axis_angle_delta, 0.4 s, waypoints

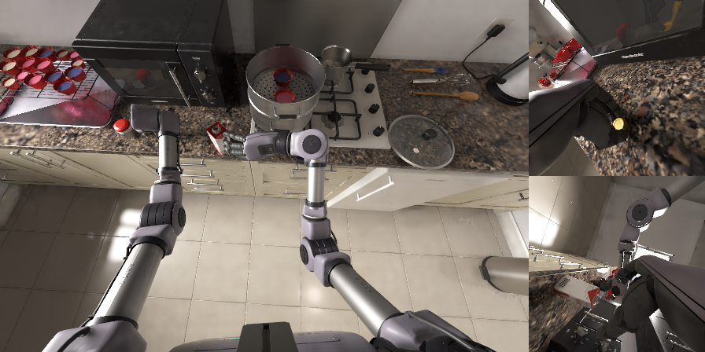R 531 44 173, 77 50 -40, -55 84 0, 90, tips 15 -6 124, 25 99 126, 5 99 125, -15 99 122, -38 93 107. L 680 407 11, 0 0 -100, -68 -74 0, 20, tips 15 -27 124, 22 -61 125, 5 -63 125, -11 -40 61, -27 -38 56. Base. Camera 216 -3 653, 36 -2 -93, -6 -100 0

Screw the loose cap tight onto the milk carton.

right position: 0.0 0.0 0.0; gripper: 9.1; thumb: 0.0 0.0 0.0; index: 0.1 0.0 0.0; middle: 0.0 0.0 0.0; ring: 0.0 0.0 0.0; little: -0.1 0.3 -0.2
left position: 0.0 0.2 4.9; gripper: 0.5; thumb: 0.1 -1.6 -0.4; index: -0.1 0.7 -0.2; middle: 0.0 0.8 -0.3; ring: 0.0 -0.1 -0.5; little: 0.0 -0.1 -0.3
